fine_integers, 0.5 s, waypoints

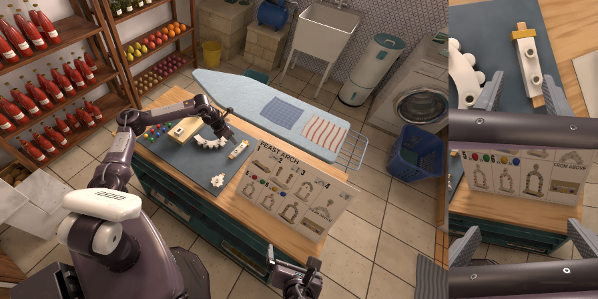R 412 -252 282, 58 40 -71, 57 -82 0, 110. L 650 293 97, 46 -27 -85, -10 -96 25, 48. Base. Camera 152 -201 968, 40 43 -81, 79 -61 6
41190,-25202,28161,-25827,-8066,-10719,11000,64970,29296,9733,27813,-504,6943,4816,0,0,0

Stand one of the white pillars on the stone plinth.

41215,-25263,28134,-25821,-8065,-10706,11000,69975,26539,8628,30609,2451,3890,4816,-2,2,1
